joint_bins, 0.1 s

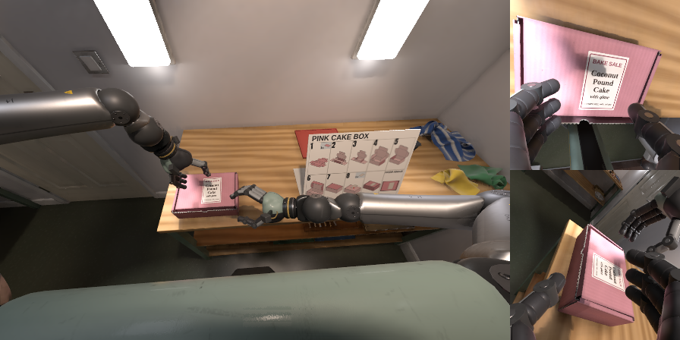R joints 49 60 -94 135 -3 -9 90, 356 27 989, 24 91 -35, 71 8 70, 67, tips 0 -43 145, 23 42 147, 0 42 147, -23 42 147. L joints 107 51 -115 117 -62 9 -107, 482 188 991, 4 -24 -97, 12 -96 25, 75, tips 0 46 146, 23 -46 147, 0 -46 147, -23 -46 147. Torso joints 787. Base. Head -4 54. Camera 127 -5 1504, 59 -4 -81, -7 -100 0

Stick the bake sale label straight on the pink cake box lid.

128 128 128 128 128 128 128 160 128 128 128 128 128 128 128 128 128 128 128 128 134 141 130 132 124 134 121 160 128 128 128 128 128 128 128 128 128 128 128 128 128 128 128 128 128 128
